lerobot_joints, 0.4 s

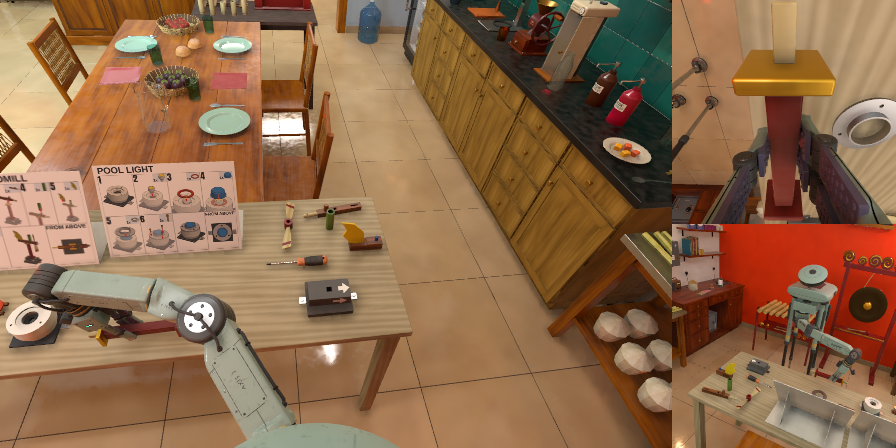R joints -23 105 -105 54 -76 108 -18, 665 415 85, 1 -37 -93, 100 3 0, 23. Torso joints 618. Base. Camera 137 11 1020, 67 -15 -73, -15 -99 7
{"j1.pos": -22.9, "j2.pos": 104.9, "j3.pos": -105.2, "j4.pos": 54.3, "j5.pos": -75.5, "j6.pos": 107.6, "j7.pos": -17.9, "grip.pos": 19, "t1.pos": 618.2, "forward.pos": 0.0, "left.pos": 0.0, "turn_left.pos": 0.0}

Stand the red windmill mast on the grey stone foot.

{"j1.pos": -10.5, "j2.pos": 109.8, "j3.pos": -98.8, "j4.pos": 65.9, "j5.pos": -71.6, "j6.pos": 105.1, "j7.pos": -18.0, "grip.pos": 0, "t1.pos": 618.3, "forward.pos": 0.0, "left.pos": -0.1, "turn_left.pos": 0.0}
